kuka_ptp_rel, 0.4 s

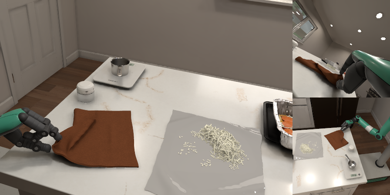R joints 57 2 95 88 -82 -83, 538 -232 50, 71 33 -62, 56 26 79, 13, tips 21 34 153, 23 80 156, 9 54 87. Camera 904 -684 544, -21 82 -53, 96 29 7

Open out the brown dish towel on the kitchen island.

PTP_REL {A1 1.94, A2 0.08, A3 6.95, A4 -5.69, A5 -3.46, A6 7.49}
GRIP(39.0)
SET_thumb({thumb_x 0.1, thumb_y -1.7, thumb_z 0.2})
SET_index({index_x -0.6, index_y 4.2, index_z -1.0})
SET_middle({middle_x 0.0, middle_y 0.6, middle_z 5.4})
